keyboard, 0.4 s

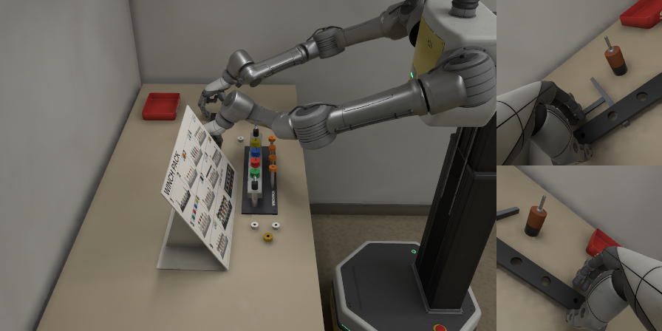R -135 956 1646, 0 100 0, -100 0 3, 39, tips 14 23 134, 26 79 136, 7 79 135, -11 44 71. L -142 956 1363, 0 100 0, 100 0 -2, 40, tips 14 -23 134, 26 -79 135, 6 -80 135, -11 -43 71. Base. Camera 988, 0 59 81, 100 0 0

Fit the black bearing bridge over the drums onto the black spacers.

R> f7 x25 thumb 1 4 0 index 0 -6 0 middle 0 -4 0 L> f7 x14 thumb 1 -4 0 index 0 4 0 middle 0 5 0
